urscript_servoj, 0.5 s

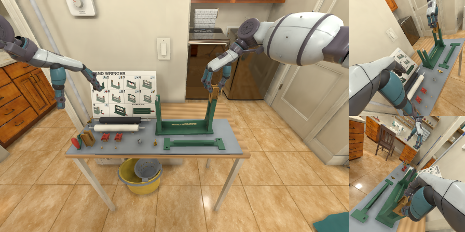R joints 131 45 -104 72 134 -73 -67, 822 -246 276, -1 -1 -100, 3 100 -1, 19, tips 22 39 152, 34 78 155, 10 78 154. L joints -9 119 39 111 107 -44 7, 697 299 332, 0 0 -100, -84 54 0, 119, tips 21 14 152, 30 -130 154, 6 -130 154. Torso joints 439. Base. Head -4 38. Camera 222 -6 587, 79 -6 -62, -8 -100 0
servoj([2.2879, 0.7786, -1.8194, 1.2547, 2.3437, -1.2787, -1.1753]) # right
rq_move(213) # right
set_thumb([0.022, 0.039, 0.152]) # right
set_index([0.034, 0.078, 0.155]) # right
set_middle([0.010, 0.078, 0.154]) # right
servoj([-0.1535, 2.0765, 0.6781, 1.9399, 1.8760, -0.7719, 0.1158]) # left
rq_move(0) # left
set_thumb([0.021, 0.014, 0.152]) # left
set_index([0.030, -0.130, 0.154]) # left
set_middle([0.006, -0.130, 0.154]) # left
set_torso([0.439])
set_base([0.000, 0.000, 0.0000])
set_head([-0.0765, 0.6639])

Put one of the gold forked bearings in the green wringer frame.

servoj([2.1954, 0.7869, -1.8505, 1.2755, 2.3297, -1.1784, -1.2341]) # right
rq_move(246) # right
set_thumb([0.027, 0.075, 0.136]) # right
set_index([0.031, 0.057, 0.147]) # right
set_middle([0.008, 0.060, 0.146]) # right
servoj([-0.1510, 2.0742, 0.6771, 1.9424, 1.8745, -0.7727, 0.1168]) # left
set_base([0.000, 0.000, 0.0002])
